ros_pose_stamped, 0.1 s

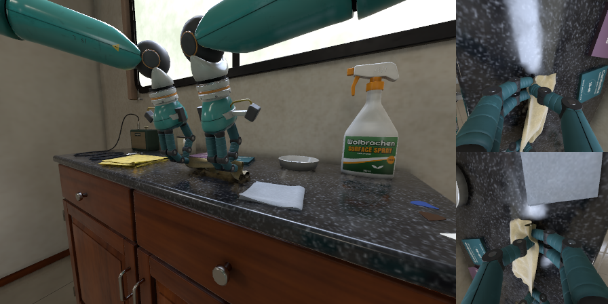R 495 255 860, 38 1 -93, -93 -4 -38, 0, tips 0 -4 141, 12 6 144, -12 6 144. L 498 403 862, 36 2 -93, 93 4 36, 0, tips 0 4 141, 12 -6 144, -12 -7 144. Head 33 8. Camera 170 51 942, 83 54 -14, 55 -84 0
right_pose: {position: {x: 0.4954, y: 0.2554, z: 0.8602}, orientation: {x: -0.709, y: 0.678, z: -0.135, w: 0.137}}
right_gripper: {position: 0.0000}
right_thumb: {thumb_x: 0.0000, thumb_y: -0.0037, thumb_z: 0.1413}
right_index: {index_x: 0.0115, index_y: 0.0061, index_z: 0.1437}
right_middle: {middle_x: -0.0115, middle_y: 0.0065, middle_z: 0.1441}
left_pose: {position: {x: 0.4976, y: 0.4029, z: 0.8618}, orientation: {x: 0.681, y: 0.709, z: 0.134, w: 0.126}}
left_gripper: {position: 0.0000}
left_thumb: {thumb_x: 0.0000, thumb_y: 0.0036, thumb_z: 0.1411}
left_index: {index_x: 0.0115, index_y: -0.0065, index_z: 0.1440}
left_middle: {middle_x: -0.0115, middle_y: -0.0074, middle_z: 0.1441}
head: {pan: 0.578, tilt: 0.139}

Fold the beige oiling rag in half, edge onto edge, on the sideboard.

right_pose: {position: {x: 0.4738, y: 0.2532, z: 0.8458}, orientation: {x: -0.706, y: 0.676, z: -0.147, w: 0.150}}
right_gripper: {position: 0.0003}
right_thumb: {thumb_x: 0.0000, thumb_y: 0.0140, thumb_z: 0.1303}
right_index: {index_x: 0.0115, index_y: -0.0073, index_z: 0.1374}
right_middle: {middle_x: -0.0115, middle_y: -0.0090, middle_z: 0.1368}
left_pose: {position: {x: 0.4757, y: 0.4032, z: 0.8470}, orientation: {x: 0.678, y: 0.706, z: 0.147, w: 0.142}}
left_thumb: {thumb_x: 0.0000, thumb_y: -0.0125, thumb_z: 0.1314}
left_index: {index_x: 0.0115, index_y: 0.0076, index_z: 0.1372}
left_middle: {middle_x: -0.0115, middle_y: 0.0081, middle_z: 0.1365}
